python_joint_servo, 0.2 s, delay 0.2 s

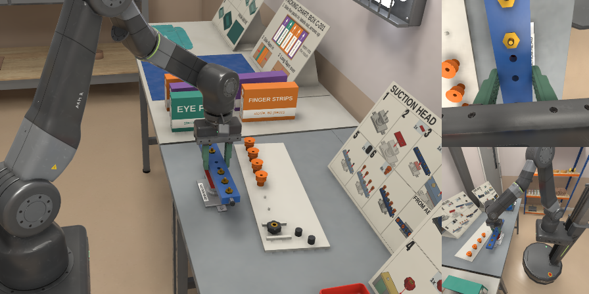R joints -32 37 89 0 54 -58, 504 200 95, 0 0 -100, -100 1 0, 44. Torso joints 476. Base. Camera 226 -861 809, 22 83 -52, 97 -24 4
arm.servo_j([-0.557, 0.643, 1.551, -0.002, 0.945, -1.005])
arm.gripper.move(0.044)
torso.move(0.476)
base.move(0.000, 0.000, 0.000)

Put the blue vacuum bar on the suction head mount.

arm.servo_j([-0.558, 0.655, 1.559, -0.003, 0.926, -1.004])
arm.gripper.move(0.034)
